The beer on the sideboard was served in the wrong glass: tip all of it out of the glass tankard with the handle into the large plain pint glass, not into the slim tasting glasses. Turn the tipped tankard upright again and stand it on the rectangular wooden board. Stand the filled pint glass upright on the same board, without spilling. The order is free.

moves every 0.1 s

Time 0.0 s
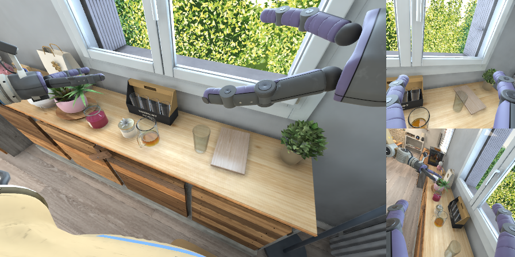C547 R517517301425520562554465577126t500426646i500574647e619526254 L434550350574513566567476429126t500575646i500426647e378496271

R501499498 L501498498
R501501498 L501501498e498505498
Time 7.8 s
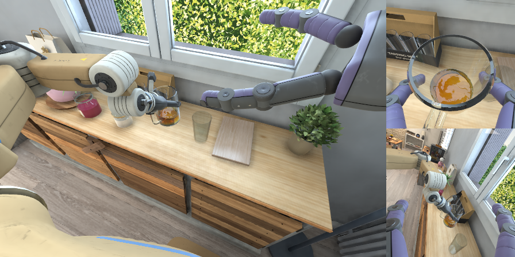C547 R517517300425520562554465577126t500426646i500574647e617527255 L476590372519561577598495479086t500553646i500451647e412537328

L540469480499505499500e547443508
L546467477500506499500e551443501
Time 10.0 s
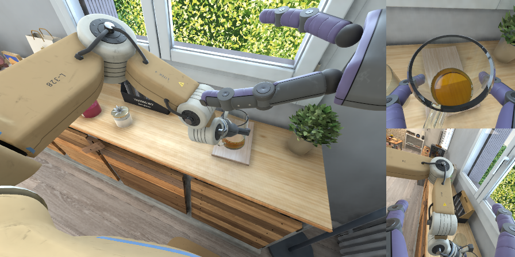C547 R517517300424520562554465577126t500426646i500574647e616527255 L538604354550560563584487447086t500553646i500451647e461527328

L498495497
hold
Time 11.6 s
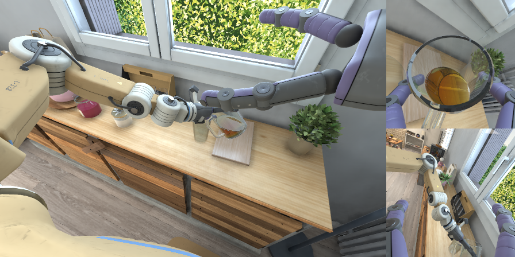C547 R517517300425520562554465577126t500426646i500574647e617527255 L528595361579543545559429463086t500552646i500450646e423537331

L494492502490501483500
L495493501491501485500
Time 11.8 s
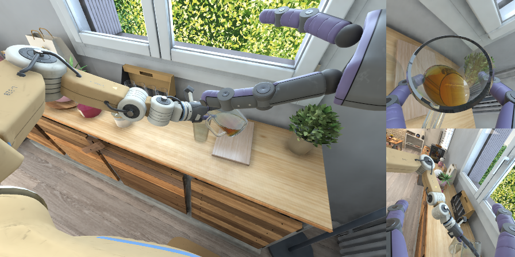C547 R517517300424520562554465577126t500426646i500574647e617527255 L526594362583537541551420468086t500552646i500450646e418540330

L497494500493500488500
L498494500496500491500
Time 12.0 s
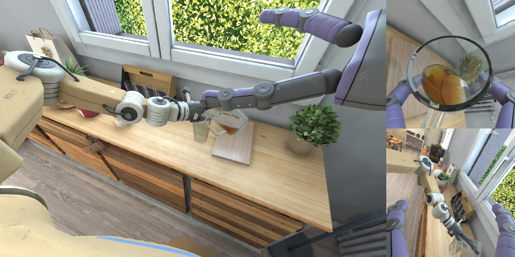C547 R517517300424520562554465577126t500426646i500574647e617527255 L526593362586532540545415472086t500552646i500449646e416543329

L499495499497500493500
L499496499497500494500
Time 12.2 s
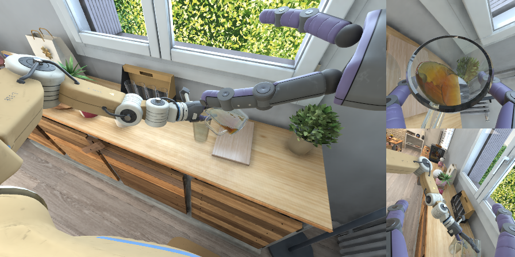C547 R517517300424520562554465577126t500426646i500574647e617527255 L526592363587529539541413473086t500552646i500449646e415544329

L499496499496500495500
L499496499496500495500
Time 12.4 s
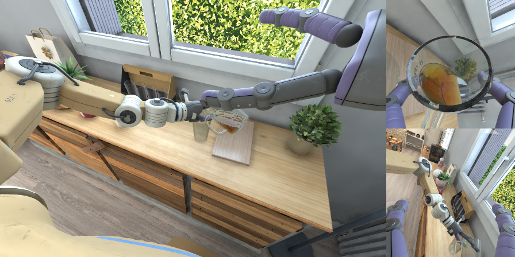C547 R517517300424520562554465577126t500426646i500574647e617527255 L526592363588528538538411476086t500552646i500449646e415545328

L499496499497500494500
L499496499497500494500
